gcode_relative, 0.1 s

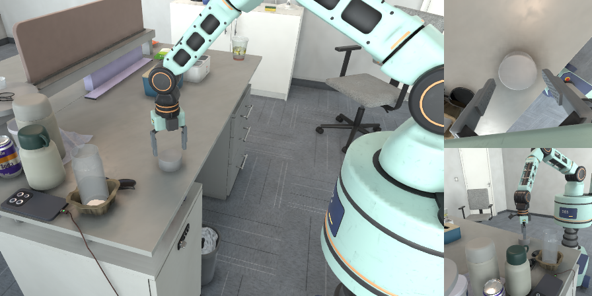R 640 -120 61, 0 0 -100, -75 -67 0, 80. Camera 295 615 613, 20 -80 -56, -96 -27 5

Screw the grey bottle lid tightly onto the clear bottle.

G91 G1 X0.2 Y-0.1 Z-6.8
